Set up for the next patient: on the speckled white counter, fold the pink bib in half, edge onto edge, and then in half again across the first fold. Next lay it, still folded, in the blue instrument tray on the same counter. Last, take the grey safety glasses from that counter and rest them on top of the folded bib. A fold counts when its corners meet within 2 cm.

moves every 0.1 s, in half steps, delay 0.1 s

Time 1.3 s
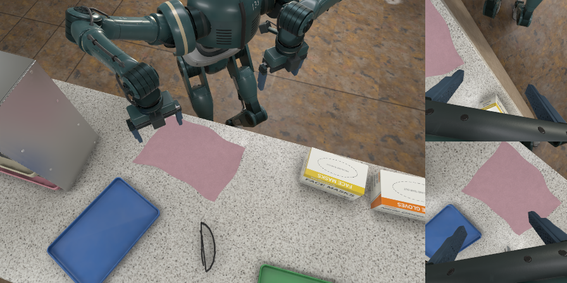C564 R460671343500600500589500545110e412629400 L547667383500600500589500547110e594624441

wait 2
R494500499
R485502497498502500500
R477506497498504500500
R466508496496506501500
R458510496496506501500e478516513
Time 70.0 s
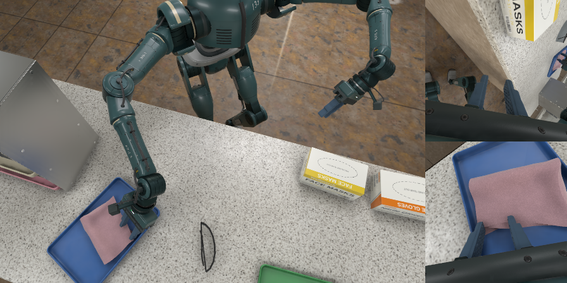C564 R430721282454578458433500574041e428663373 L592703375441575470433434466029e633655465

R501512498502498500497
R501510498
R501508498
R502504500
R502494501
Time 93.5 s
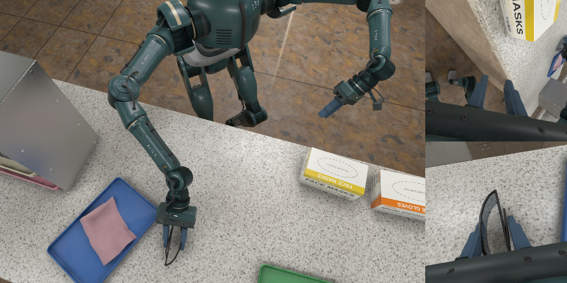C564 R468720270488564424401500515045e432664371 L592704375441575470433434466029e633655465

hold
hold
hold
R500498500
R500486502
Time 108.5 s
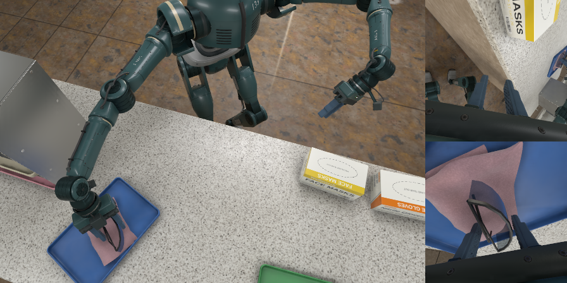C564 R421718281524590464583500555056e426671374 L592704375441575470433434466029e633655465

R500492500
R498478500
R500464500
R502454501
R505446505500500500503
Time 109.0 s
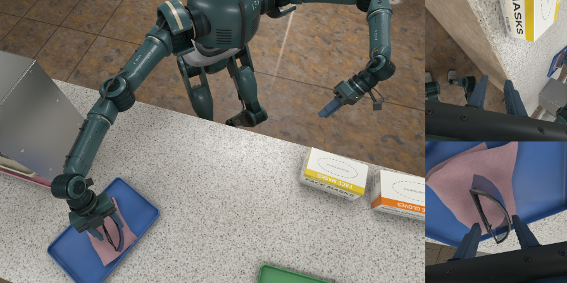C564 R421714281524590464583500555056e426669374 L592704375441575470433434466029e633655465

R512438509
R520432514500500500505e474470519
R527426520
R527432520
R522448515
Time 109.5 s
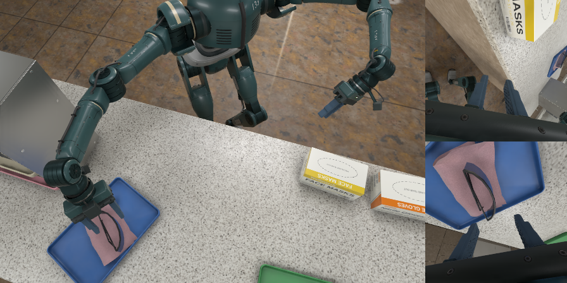C564 R425697284524590464583500555064e420662377 L592704375441575470433434466029e633655465

R514470509
hold
hold
hold
hold
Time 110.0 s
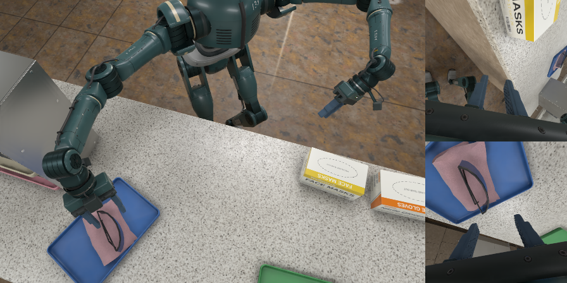C564 R428690286524590464583500555064e419659379 L592704375441575470433434466029e633655465

hold
hold
hold
hold
hold
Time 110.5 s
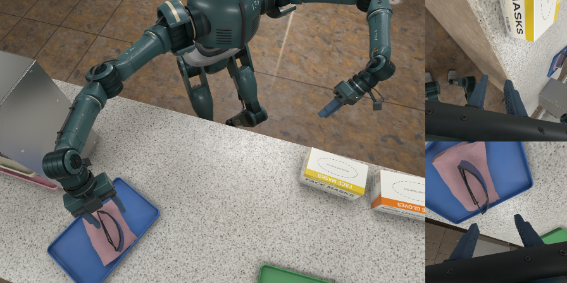C564 R428690286524590464583500555064e419659379 L592704375441575470433434466029e633655465

hold
hold
hold
hold
hold
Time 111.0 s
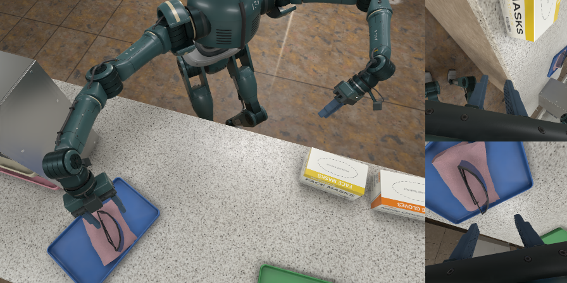C564 R428690286524590464583500555064e419659379 L592704375441575470433434466029e633655465

hold
hold
hold
hold
hold
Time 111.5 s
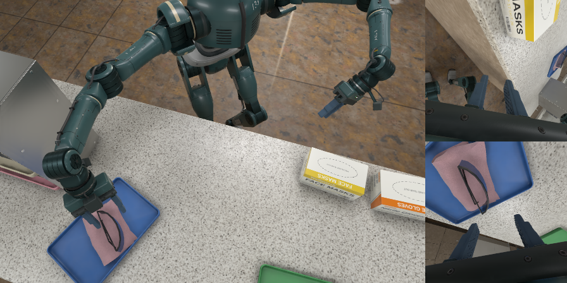C564 R428690286524590464583500555064e419659379 L592704375441575470433434466029e633655465

done
